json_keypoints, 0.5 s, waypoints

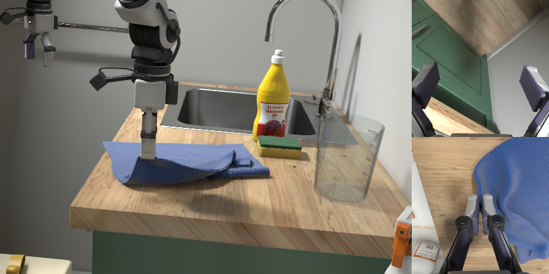R 456 -384 77, 1 0 -100, 67 75 0, 3. L 563 248 108, 0 0 -100, 0 100 0, 96. Camera -123 -1124 412, 66 68 -31, 73 -68 9
{"right": {"points": [455.6, -383.5, 196.8, 448.5, -392.5, 76.7, 463.9, -375.3, 76.8]}, "left": {"points": [563.4, 247.5, 227.7, 563.1, 305.9, 107.8, 563.1, 189.9, 107.5]}}

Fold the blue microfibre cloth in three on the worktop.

{"right": {"points": [461.6, -303.2, 215.1, 454.8, -313.4, 95.1, 467.6, -292.6, 95.1]}, "left": {"points": [563.8, 248.0, 227.3, 563.5, 306.2, 107.4, 563.5, 190.2, 107.2]}}
